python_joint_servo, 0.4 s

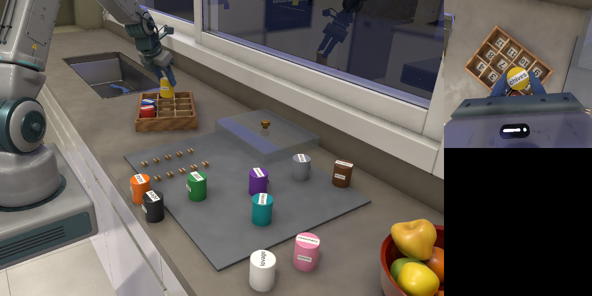R joints -41 29 -9 102 -4 22 21, 574 322 151, 43 17 -89, 30 -95 -3, 45. Torso joints 613. Base. Camera 12 -847 563, 49 74 -46, 83 -56 0
arm.servo_j([-0.714, 0.513, -0.152, 1.783, -0.076, 0.386, 0.364])
arm.gripper.move(0.045)
torso.move(0.613)
base.move(0.000, 0.000, 0.000)

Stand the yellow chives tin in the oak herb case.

arm.servo_j([-0.913, 0.610, -0.222, 1.662, -0.095, 0.396, 0.439])
arm.gripper.move(0.035)
